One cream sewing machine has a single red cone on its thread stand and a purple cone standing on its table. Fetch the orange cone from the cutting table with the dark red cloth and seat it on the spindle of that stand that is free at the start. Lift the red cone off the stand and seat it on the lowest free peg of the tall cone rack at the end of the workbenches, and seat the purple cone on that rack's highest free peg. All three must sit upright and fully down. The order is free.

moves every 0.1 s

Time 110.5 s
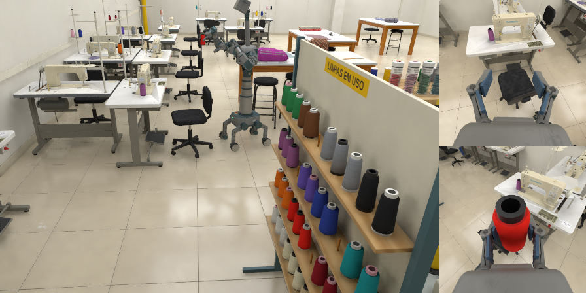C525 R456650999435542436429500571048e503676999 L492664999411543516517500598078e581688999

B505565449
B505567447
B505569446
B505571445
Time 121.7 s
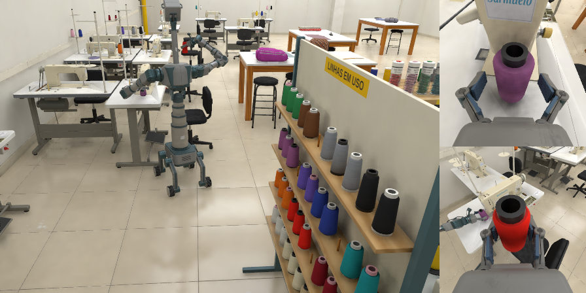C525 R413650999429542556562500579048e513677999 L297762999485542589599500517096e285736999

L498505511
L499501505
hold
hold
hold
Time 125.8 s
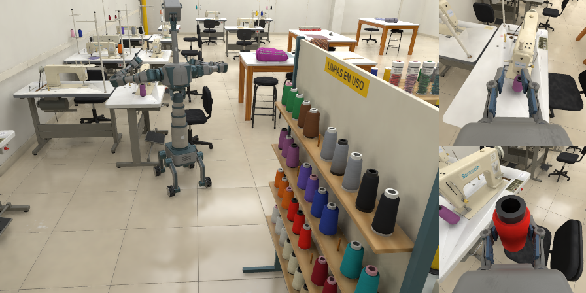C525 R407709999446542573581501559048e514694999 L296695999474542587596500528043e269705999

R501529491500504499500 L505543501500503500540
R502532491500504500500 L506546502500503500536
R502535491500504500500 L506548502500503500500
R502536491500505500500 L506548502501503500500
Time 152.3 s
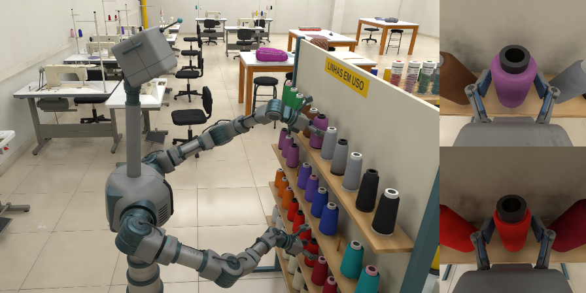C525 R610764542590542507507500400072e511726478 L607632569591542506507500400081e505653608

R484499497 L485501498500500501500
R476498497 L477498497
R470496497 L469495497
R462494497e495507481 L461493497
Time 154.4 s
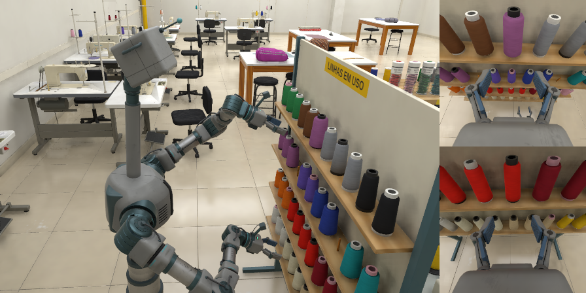C525 R568759540590542506507500400072e503736458 L566628566590542506506500400081e498650626

hold
hold
hold
hold
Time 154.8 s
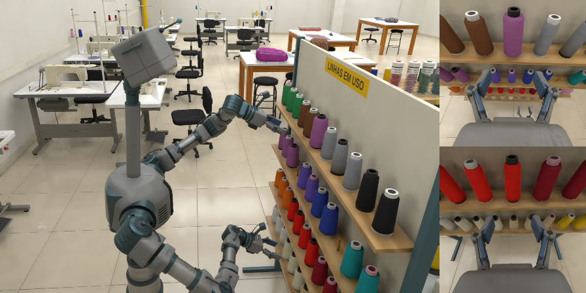C525 R567759540590542506507500400072e503736458 L565628566590542506506500400081e498650626

hold
hold
hold
hold
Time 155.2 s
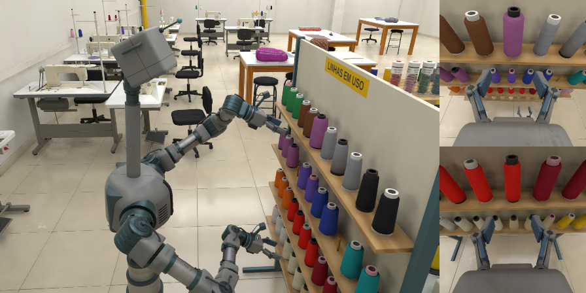C525 R567759540590542506507500400072e503736458 L565628566590542506506500400081e498650626

done
